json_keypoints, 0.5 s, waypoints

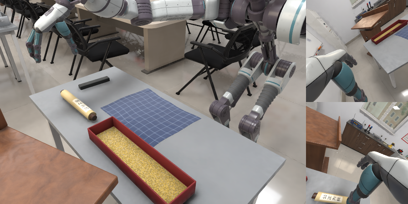R 1037 -276 1046, 0 0 -100, 98 -20 0, 112, tips 22 -8 153, 30 123 155, 6 125 154. L 583 578 1034, 0 0 -100, -100 0 0, 111, tips 22 8 153, 30 -123 155, 6 -125 154. Base. Camera 1303 580 1363, -54 -64 -55, -76 65 -2
{"right": {"points": [1036.7, -276.3, 1165.7, 972.2, -263.3, 1045.7, 1101.1, -289.5, 1045.6], "thumb": [21.5, -8.0, 153.2], "index": [29.8, 123.3, 155.0], "middle": [5.8, 124.7, 154.5]}, "left": {"points": [583.4, 578.1, 1153.9, 517.5, 578.2, 1033.9, 649.0, 578.3, 1033.8], "thumb": [21.6, 8.0, 153.2], "index": [29.8, -123.3, 155.0], "middle": [5.8, -124.6, 154.4]}, "base": [0.0, 0.0, 0.000]}

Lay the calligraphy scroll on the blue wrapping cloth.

{"right": {"points": [1025.9, -279.1, 1119.8, 978.8, -272.9, 999.8, 1073.2, -286.2, 999.9], "thumb": [21.6, 8.8, 153.2], "index": [29.8, 104.2, 154.9], "middle": [5.8, 106.8, 154.4]}, "left": {"points": [608.9, 488.3, 1127.0, 562.4, 488.2, 1007.0, 655.4, 488.3, 1007.0], "thumb": [21.6, -12.4, 153.2], "index": [29.8, -103.7, 154.9], "middle": [5.9, -103.5, 154.4]}, "base": [0.1, 0.1, 0.000]}
